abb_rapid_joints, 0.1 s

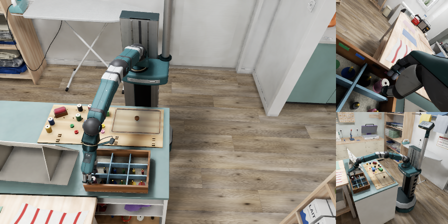R joints 8 64 39 39 0, 847 -100 77, 2 0 -100, 99 -15 2, 28, tips 15 26 125, 21 68 125, 5 69 126. Torso joints 588. Base. Camera 1401 212 1133, -68 0 -73, -5 100 6
MoveAbsJ [8.4,64.0,39.1,38.9,0.1], vmax, fine, tool0;
g_MoveTo 27.6;
Set_thumb [14.8,25.6,124.7];
Set_index [20.7,68.0,125.2];
Set_middle [4.6,68.5,125.7];
Set_torso [587.6];
Set_base [0.0,0.0,0.0];

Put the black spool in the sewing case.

MoveAbsJ [8.5,63.6,37.5,40.9,0.1], vmax, fine, tool0;
g_MoveTo 27.5;
Set_thumb [14.9,25.4,124.7];
Set_index [20.6,68.1,125.1];
Set_middle [4.6,68.6,125.6];
